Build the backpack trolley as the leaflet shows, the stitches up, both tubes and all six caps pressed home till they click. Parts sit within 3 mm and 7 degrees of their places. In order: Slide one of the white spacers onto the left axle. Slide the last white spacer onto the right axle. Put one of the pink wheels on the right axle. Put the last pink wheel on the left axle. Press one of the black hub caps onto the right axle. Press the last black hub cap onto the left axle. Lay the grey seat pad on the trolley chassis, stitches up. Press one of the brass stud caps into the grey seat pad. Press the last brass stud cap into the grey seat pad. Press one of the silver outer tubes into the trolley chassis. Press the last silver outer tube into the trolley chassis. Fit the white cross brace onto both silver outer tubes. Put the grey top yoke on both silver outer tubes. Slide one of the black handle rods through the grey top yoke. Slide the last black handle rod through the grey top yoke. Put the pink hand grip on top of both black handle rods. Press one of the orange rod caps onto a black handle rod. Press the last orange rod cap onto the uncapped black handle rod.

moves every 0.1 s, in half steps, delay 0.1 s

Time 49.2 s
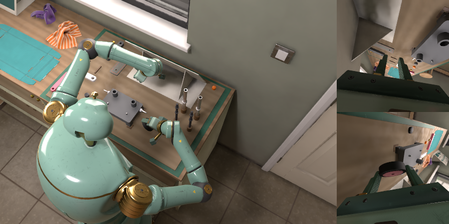C561 R477840422446569547434430526067e536821331 L464818483460580545448521417030e415759472

R498498519473538525500
R498498514477532520500
R499498513478530519500
R499500511480528519500
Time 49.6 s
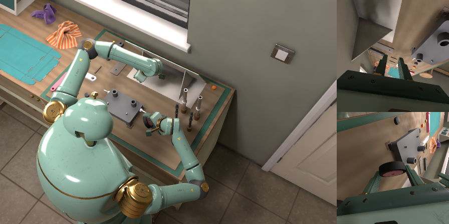C561 R477840425446569548456428554067e533823334 L464818483460580545448521417030e415759472

R499500511481526518500
R499498511481526518500
R499498511480526519500
R501498512480526519500
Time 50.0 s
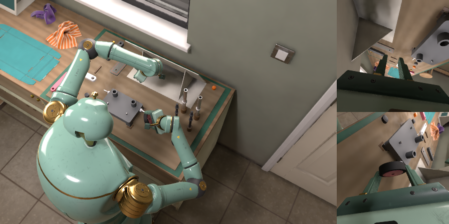C561 R477840428446569549477433570067e531825336 L464818483460580545448521417030e415759472

R499498513481526518500
R499498513481528518500
R497498512481528518500
R498498510481526518500
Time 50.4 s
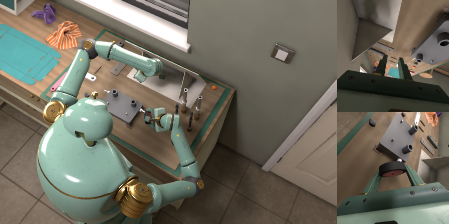C561 R477840430447569549501442582067e528827339 L464818483460580545448521417030e415759472

R499498511481526518500
R500500513480526519500
R499500513480526519500
R499500513481526518500
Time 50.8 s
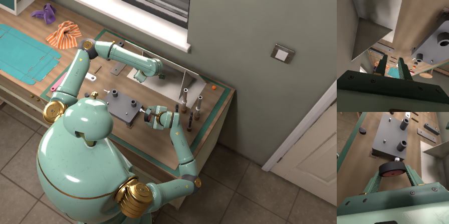C561 R477840433447569549524457587067e525829341 L464818483460580545448521417030e415759472

R499498513481528518500
R497498512481526518500
R498498510484524517500
R498500508487520514500
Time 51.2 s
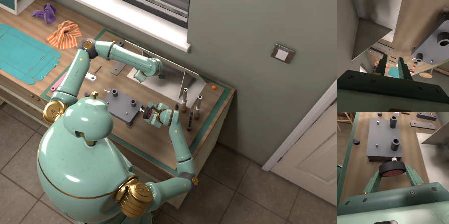C561 R476840436447569550545473585067e522830344 L464818483460580545448521417030e415759472

R499500506491514509500
R498498504493508506500
hold
hold
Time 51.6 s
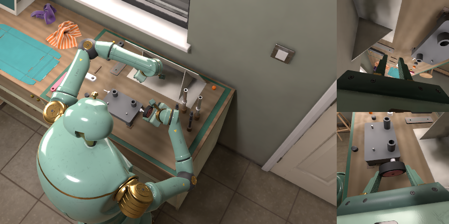C561 R476840437447569550552480583067e521831345 L464818483460580545448521417030e415759472

hold
R502508501
R501520503
R501532507
R502540510
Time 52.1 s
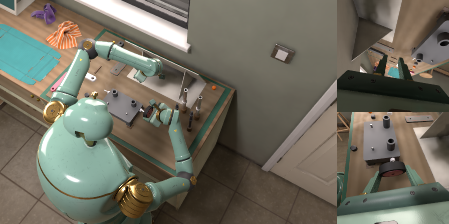C561 R476843437447569550552480583067e520832344 L464818483460580545448521417030e415759472

R501544512
R500542513
R495528511501502498500
R489514510
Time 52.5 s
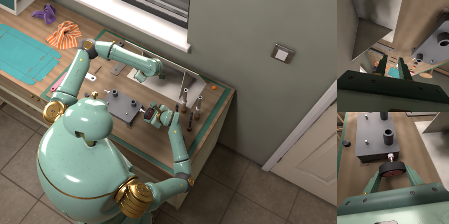C561 R477852440447569550552480583067e517834344 L464818483460580545448521417030e415759472

R488504508
R491500505
hold
hold
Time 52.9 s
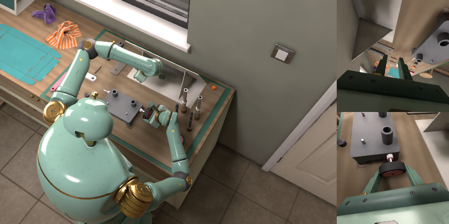C561 R475853441448569550552479583067e516835345 L464818483460580545448521417030e415759472

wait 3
R498496499
hold
hold
R497496501
R490496507
R482498510
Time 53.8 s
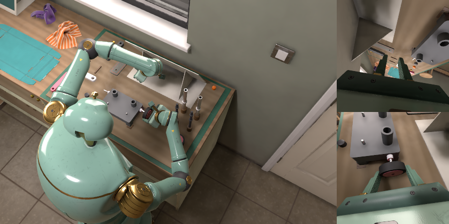C561 R474853442448569550552479583067e516834346 L464818483460580545448521417030e415759472

R477498511
R480498511
R486496507
R491496505
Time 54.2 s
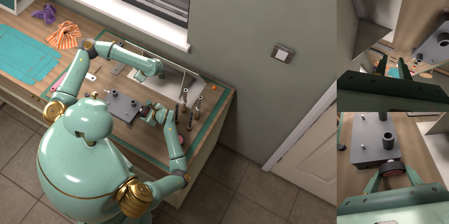C561 R470853444448569550552479583067e514835349 L464818483460580545448521417030e415759472

R495498502
hold
hold
R498498499500500500514
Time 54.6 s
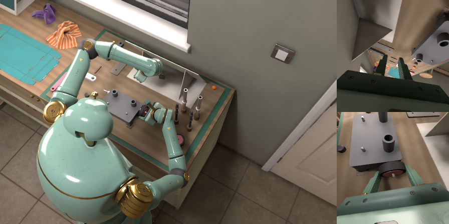C561 R470853445448569550552479583067e513835349 L464818483460580545448521417030e415759472

hold
hold
hold
R504496495
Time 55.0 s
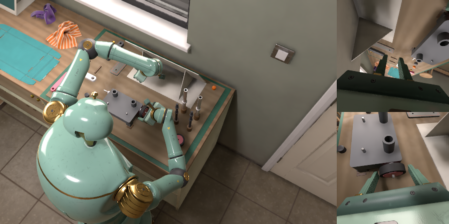C561 R470853445448569550552479583081e513834349 L464818483460580545448521417030e415759472

R510486487
R522470477
R532456469e527492479
R538444465
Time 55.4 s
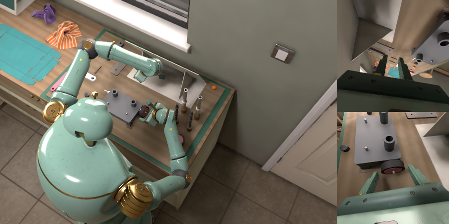C561 R474847440448569550553479582081e517833346 L464818483460580545448521417030e415759472

R540432466
R540418470
R539408474
R538402476
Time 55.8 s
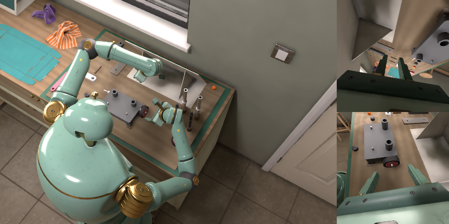C561 R482831434448569550553479582081e526826344 L464818483460580545448521417030e415759472

R539398478
R540400479 L503500488497500497540
R543406478 L512500468493500490540
R551420471 L522502442489500482540
